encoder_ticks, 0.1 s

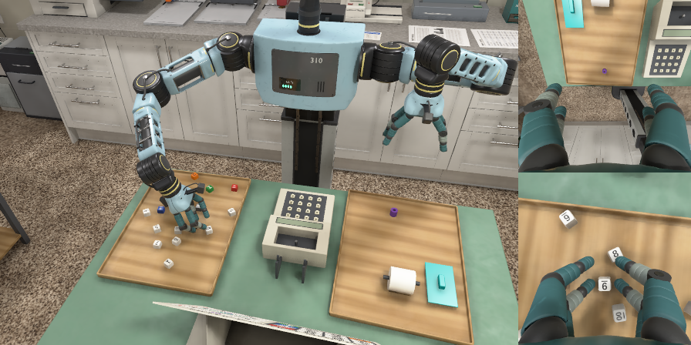R joints 68 55 -81 84 103 -72 13, 498 -235 29, -6 41 -91, 99 16 0, 27, tips 19 -22 131, 19 22 131, -19 22 131, -19 -22 131. L joints 100 77 -68 121 -71 115 -42, 357 313 300, 0 0 -100, 0 -100 0, 112, tips 19 66 131, 19 -66 131, -19 -66 131, -19 66 131. Torso joints 729. Base. Camera 1225 159 909, -73 -20 -66, -24 97 -4
2817,2679,1123,3005,3218,1233,2201,27,19,-22,131,19,22,131,-19,22,131,-19,-22,131,3184,2924,1271,3420,1243,3360,1574,112,19,66,131,19,-66,131,-19,-66,131,-19,66,131,729,0,0,2048

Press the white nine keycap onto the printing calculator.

2817,2678,1123,3004,3219,1233,2200,16,19,-16,131,19,17,131,-19,17,131,-19,-17,131,3184,2923,1271,3419,1243,3360,1574,112,19,66,131,19,-66,131,-19,-66,131,-19,66,131,729,0,0,2048
